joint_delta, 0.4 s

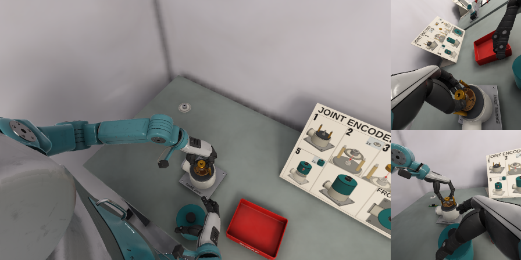R joints -1 29 -47 122 20 -37 61, 286 31 125, -13 78 -62, 99 17 0, 96, tips 15 -12 123, 21 106 124, 5 106 126. L joints 20 37 -37 116 32 -67 13, 417 153 114, 0 0 -100, -84 55 0, 24, tips 15 -27 124, 24 -66 125, 6 -65 125. Torso joints 450. Base. Camera 189 -201 893, 31 50 -81, 79 -61 -7

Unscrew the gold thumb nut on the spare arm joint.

R501501500499502500500500t500500501i500499500m500500500 L444352517526171299816480t503474491i499511497m499511495 B500500500
